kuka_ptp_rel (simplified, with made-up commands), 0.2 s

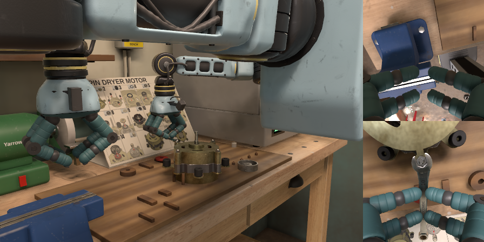R joints 73 21 -76 77 -107 94 155, 529 -79 91, 0 0 -100, 19 98 0, 3, tips 19 -10 109, 19 10 109, -19 8 109, -19 -9 109. L joints 94 100 -91 140 -88 92 -65, 304 339 163, 0 0 -100, -25 -97 0, 10, tips 19 13 109, 19 -13 109, -19 -13 109, -19 13 109. Torso joints 764. Base. Camera -135 573 318, 67 -72 -18, -74 -68 0

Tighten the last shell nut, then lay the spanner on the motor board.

R: PTP_REL {A1 -0.28, A2 0.68, A3 0.28, A4 0.84, A5 -0.20, A6 -0.18, A7 2.37}
R: GRIP(0.0)
L: GRIP(9.4)
